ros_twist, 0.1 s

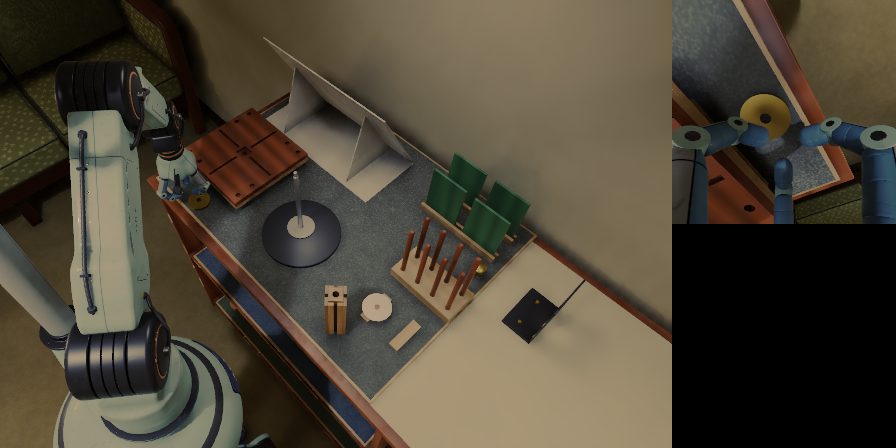R 314 431 868, 0 0 -100, -50 87 0, 32, tips 0 -24 133, 21 12 132, -21 12 133. Base. Camera 52 -391 1876, 39 40 -83, 72 -69 0

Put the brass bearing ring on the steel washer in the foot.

twist: {linear: {x: 0.011, y: -0.003, z: -0.105}, angular: {x: 0.00, y: 0.00, z: 0.00}}
gripper: {position: 0.032}
thumb: {thumb_x: 0.000, thumb_y: 0.000, thumb_z: 0.000}
index: {index_x: 0.000, index_y: 0.000, index_z: 0.000}
middle: {middle_x: 0.000, middle_y: 0.000, middle_z: 0.000}
cmd_vel: {linear: {x: 0.000, y: 0.000}, angular: {z: 0.00}}
